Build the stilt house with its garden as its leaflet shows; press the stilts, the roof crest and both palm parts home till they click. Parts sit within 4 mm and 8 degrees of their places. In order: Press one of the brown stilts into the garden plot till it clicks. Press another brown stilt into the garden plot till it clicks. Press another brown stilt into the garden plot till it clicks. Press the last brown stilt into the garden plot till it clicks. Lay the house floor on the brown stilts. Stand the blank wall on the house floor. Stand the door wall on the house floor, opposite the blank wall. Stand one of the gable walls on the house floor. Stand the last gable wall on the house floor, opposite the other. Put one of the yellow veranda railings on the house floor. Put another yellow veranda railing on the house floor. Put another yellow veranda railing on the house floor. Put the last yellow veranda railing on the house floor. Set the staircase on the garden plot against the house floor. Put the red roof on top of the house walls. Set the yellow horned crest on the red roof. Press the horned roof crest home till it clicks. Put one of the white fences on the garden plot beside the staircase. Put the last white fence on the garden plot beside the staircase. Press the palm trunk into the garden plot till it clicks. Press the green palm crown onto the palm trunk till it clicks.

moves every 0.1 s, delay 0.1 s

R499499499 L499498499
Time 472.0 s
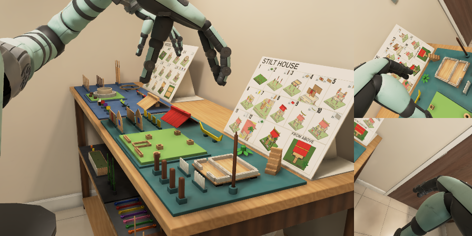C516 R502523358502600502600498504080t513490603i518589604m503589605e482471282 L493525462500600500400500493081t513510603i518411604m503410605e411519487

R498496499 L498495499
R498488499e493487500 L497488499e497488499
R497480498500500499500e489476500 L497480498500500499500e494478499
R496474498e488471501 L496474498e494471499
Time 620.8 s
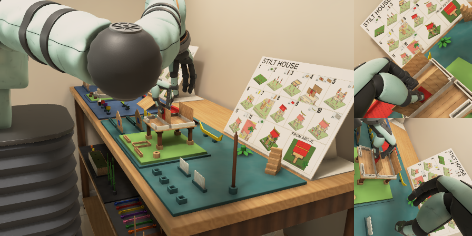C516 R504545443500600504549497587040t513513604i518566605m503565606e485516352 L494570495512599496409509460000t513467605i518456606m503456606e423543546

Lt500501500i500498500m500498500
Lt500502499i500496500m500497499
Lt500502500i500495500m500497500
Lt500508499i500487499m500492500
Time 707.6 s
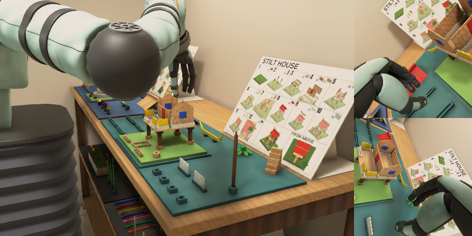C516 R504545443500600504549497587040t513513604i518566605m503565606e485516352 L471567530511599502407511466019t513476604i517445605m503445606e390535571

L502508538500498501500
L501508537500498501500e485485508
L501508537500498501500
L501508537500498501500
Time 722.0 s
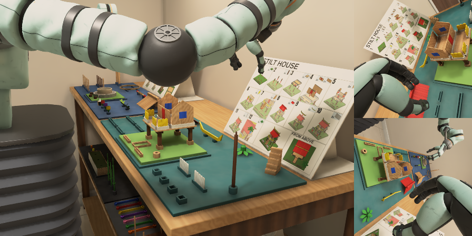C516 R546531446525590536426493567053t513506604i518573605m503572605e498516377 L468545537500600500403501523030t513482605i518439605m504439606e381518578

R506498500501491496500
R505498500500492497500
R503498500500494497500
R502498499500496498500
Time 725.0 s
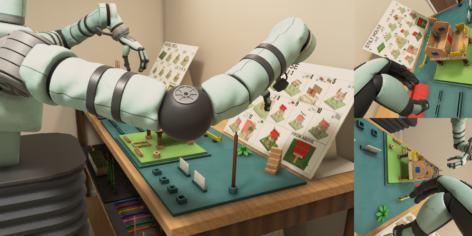C516 R550555446524588540417497556053t513506604i518573605m503572605e504539377 L468545537500600500403500523030t513482605i518439605m504439606e387524584

Re502502501 Le503503501
hold
R499499499
hold
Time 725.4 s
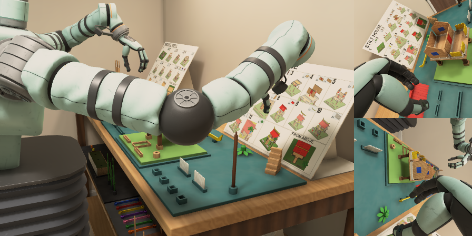C516 R550556446524588540417497556053t513506604i518573605m503572605e504541376 L468545537500600500403500523030t513482605i518439605m504439606e388525584

hold
hold
Re501493498
Re501482492
Re500476490
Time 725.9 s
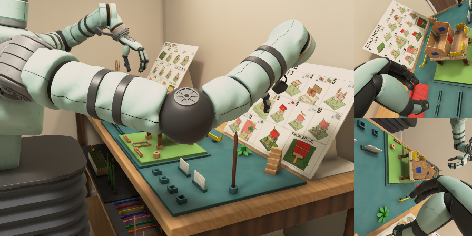C516 R550556446524588540417497556053t513506604i518573605m503572605e504539376 L468545537500600500403500523030t513482605i518439605m504439606e388525584

Re500474492
Re500474494
Re500475496
Re499476498
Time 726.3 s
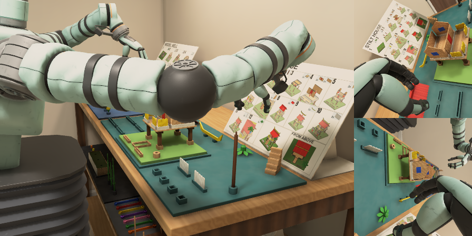C516 R550556446524588540417497556053t513506604i518573605m503572605e504528371 L468545537500600500403500523030t513482605i518439605m504439606e388525584

Re499477500
hold
Re501495502
hold
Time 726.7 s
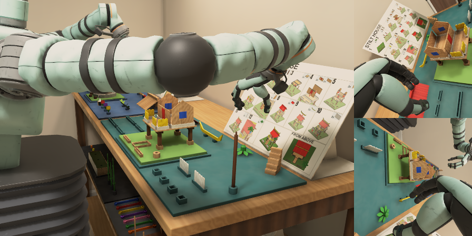C516 R550556446524588540417497556053t513506604i518573605m503572605e503519370 L468545537500600500403500523030t513482605i518439605m504439606e388525584

hold
hold
R501502500
R505506500
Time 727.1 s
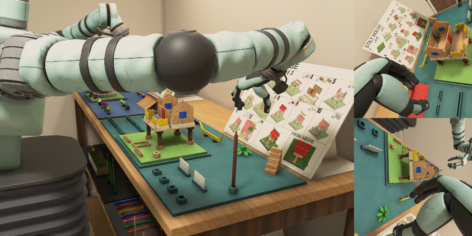C516 R550556446524588540417497556053t513506604i518573605m503572605e503518370 L468545537500600500403500523030t513482605i518439605m504439606e388525584

R510510500e505515511
R513513501
R514515501e506519517
R514514501
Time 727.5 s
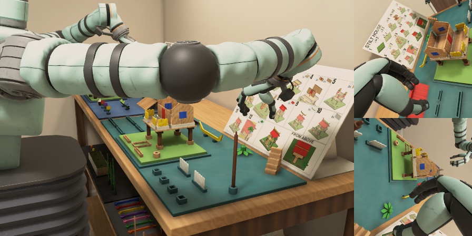C516 R555561447524588540417497556053t513506604i518573605m503572605e506525375 L468545537500600500403500523030t513482605i518439605m504439606e388525584

R514515501e505518519
R513516501500500499500
R512517501e504518521
R511517501
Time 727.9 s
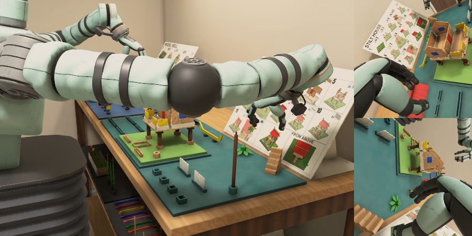C516 R561568447524588540417497556053t513506604i518573605m503572605e507530381 L468546537500600500403500523030t513482605i518439605m504439606e388525584

R508519500e502516519
R506519500
R504521500e500516516
R502521500
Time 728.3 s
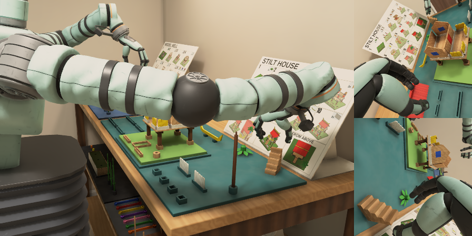C516 R565577447524588541417497556053t513506604i518573605m503572605e508537388 L468545537500600500403500523030t513482605i518439605m504439606e388525584

R500520500e499514513
R499517500
R499515500
R499512500
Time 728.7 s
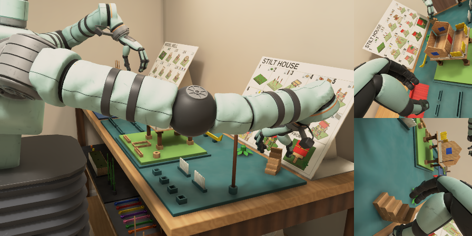C516 R566587448524588541417497556053t513506604i518573605m503572605e507544393 L468545537500600500403500523030t513482605i518439605m504439606e387525584

R499508499
R498505500
R498502500
hold
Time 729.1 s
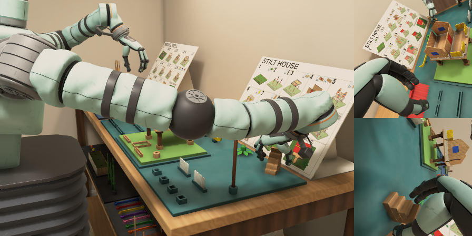C516 R566591448524588540417497556053t513506604i518573605m503572605e507545394 L468545537500600500403500523030t513482605i518439605m504439606e387525584

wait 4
R498498500
hold
hold
hold
R498498499t500506500i500495500m500495500
R498497499500499501500
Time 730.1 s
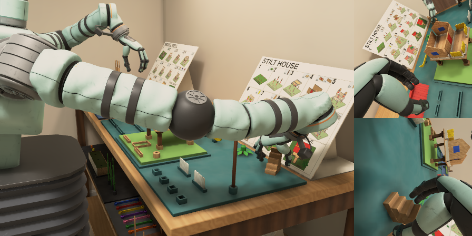C516 R566591448524588540417497556051t513507604i518572605m503571606e507545394 L468545537500600500403500523030t513482605i518439605m504439606e387525584

Ri500495500m500495500
R498498500t500501500i500499500m500499500
Rt500505500i500497500m500498500
Rt500501500m500498500
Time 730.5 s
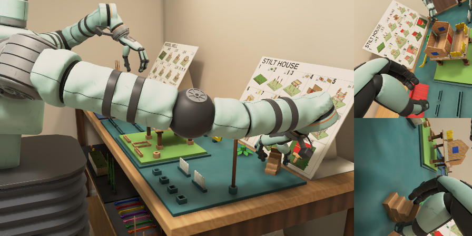C516 R566591448523588540417497555043t513511604i518567605m503567606e507545395 L468545537500600500403500523030t513482605i518439605m504439606e387525584

Rt500502500
Rt500506499i500495499m500496499
Rt500504500i500495500m500495500
Rt500504500i500496500m500495500
Rt500503500i500497500m500495500
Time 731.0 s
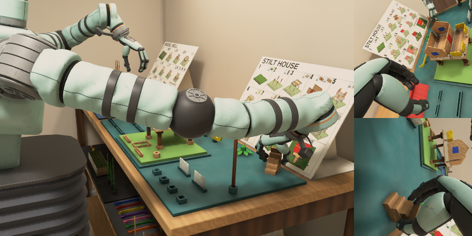C516 R566591448523588540417497555032t513517604i518562605m503563605e507545395 L468545537500600500403500523030t513482605i518439605m504439606e387525584

Rt500503500i500496500m500495500
Rt500503500i500496500m500495500
Rt500499500i500496500m500499500
Rt500501500i499500500m500499500
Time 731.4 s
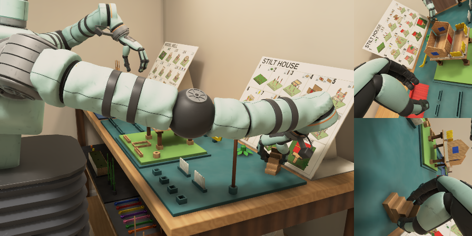C516 R566591448523588540417497555025t513519604i518558605m503557606e507545395 L468545537500600500403500523030t513482605i518439605m504439606e387525584

Rt500506499i500498499m500498499
Rt501511498i500496499m500497499
Rt501511498i500495499m500496499
Rt501511498i500494499m500495499
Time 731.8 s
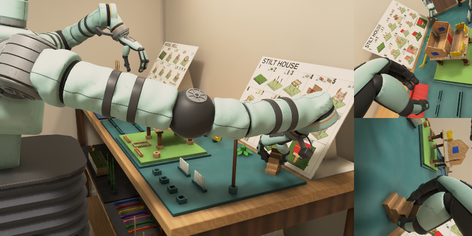C516 R566591448523588540417497555024t513520604i518557605m503557605e507545395 L468545537500600500403500523030t513482605i518439605m504439606e387525584

hold
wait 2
R498495499
R498490499
R498486500
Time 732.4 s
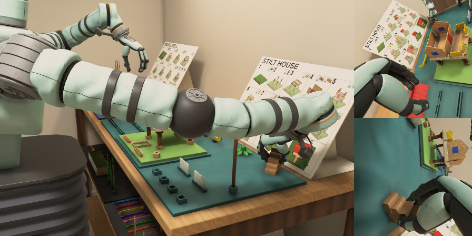C516 R566590448523589540417497555023t513521604i518557605m503557606e507544394 L468545537500600500403500523030t513482605i518439605m504439606e387525584

R497483500
R495483499
R493484499
R490486499500500500500
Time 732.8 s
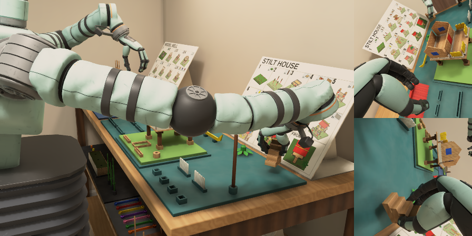C516 R565584448523588540417497555023t513521604i518557605m503557606e507543391 L468545537500600500403500523030t513482605i518439605m504439606e387525584

R489487498
R490490499
R492492499
R495495499
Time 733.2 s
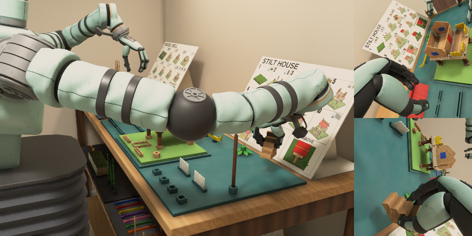C516 R562579448524589540417497555023t513521604i518557605m503557606e506543385 L468545537500600500403500523030t513482605i518439605m504439606e387525584

hold
hold
R499498500
hold
R498497500 L499499500
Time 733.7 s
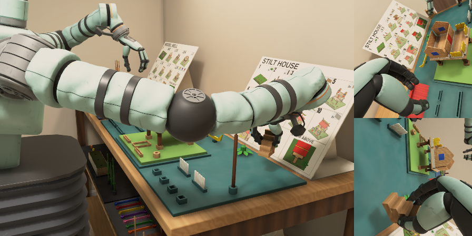C516 R561578448523589540417497555023t513521604i518557605m503557606e506543385 L468545537500600500403500523030t513482605i518439605m504439606e387525584

R498494500 L499500500
R499490499e499496507 Le500500499
R499486499e497493510 Le499498498
R498484499500500499500e496488511 L498499499e499498497
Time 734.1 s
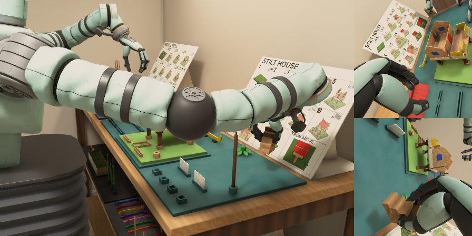C516 R561576448523588540417497555023t513521604i518557605m503557606e506542385 L469546537500600500403500523030t513482605i518439605m504439606e387525584

R497484500e495485512 Le498498497
R498481500t499510498m501495498e496481513 Le498497496
R499480499e496479513 Le498497496
R499479499e496478514 Le497497495
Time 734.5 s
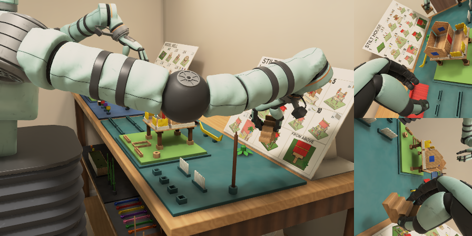C516 R561567448524588540417497555023t513520604i518557605m504557606e503533390 L468546537500600500403500523030t513482605i518439605m504439606e385522582

R499479500e496476514 Le497496495
R499480500e496476514 Le497496495
R498481499e496476514 Le497496495
R498483499e496477513 Le497496495
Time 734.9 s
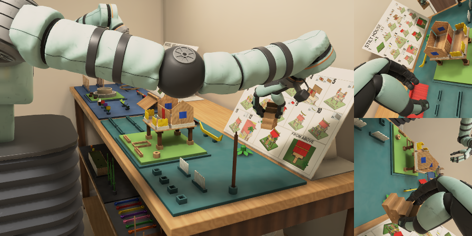C516 R561558448524588540417497555023t512520605i518556605m504557606e502523395 L468546537500600500403500523030t513482605i518439605m504439606e383520580

R499486499e497480512 L499498499e498497495
R499489500t501511497e498484511 Le499498497
R499491500
R499493500e499493508 Le500498499
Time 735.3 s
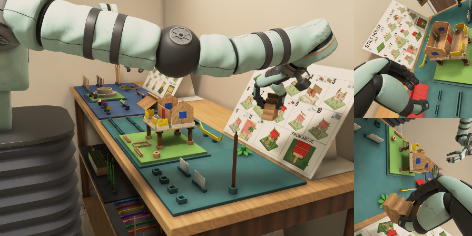C516 R561554448524588540417497555023t512520604i518556605m504557606e500516398 L468546537500600500403500523030t513482605i518439605m504439606e382519578

R499497499
R498497499500500500500
hold
hold
